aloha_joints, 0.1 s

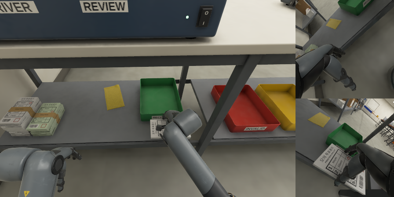R joints 2 13 -30 116 -5 -77 35, 514 -110 369, 1 7 -100, 100 0 1, 96, tips 17 -7 124, 29 106 123, 6 106 124, -18 105 121. L joints -27 7 -5 144 8 -93 -1, 332 280 381, -23 2 -97, -97 8 23, 96, tips 17 13 122, 29 -106 123, 6 -107 125, -18 -107 121. Torso joints 191. Head -2 45. Camera 131 -3 949, 71 -2 -71, -3 -100 0
[-0.476, 0.130, -0.083, 2.511, 0.133, -1.628, -0.026, 1.00, 0.017, 0.013, 0.122, 0.029, -0.106, 0.123, 0.006, -0.107, 0.125, -0.018, -0.107, 0.121, 0.034, 0.227, -0.517, 2.024, -0.085, -1.350, 0.612, 1.00, 0.017, -0.007, 0.124, 0.029, 0.106, 0.123, 0.006, 0.106, 0.124, -0.018, 0.105, 0.121, 0.191, -0.034, 0.785]

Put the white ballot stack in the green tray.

[-0.478, 0.130, -0.083, 2.510, 0.134, -1.626, -0.026, 1.00, 0.017, 0.013, 0.122, 0.029, -0.106, 0.123, 0.006, -0.107, 0.125, -0.018, -0.107, 0.121, 0.174, 0.231, -0.503, 1.899, -0.026, -1.341, 0.638, 0.85, 0.017, 0.011, 0.127, 0.029, 0.094, 0.126, 0.006, 0.104, 0.124, -0.017, 0.099, 0.122, 0.192, -0.034, 0.785]
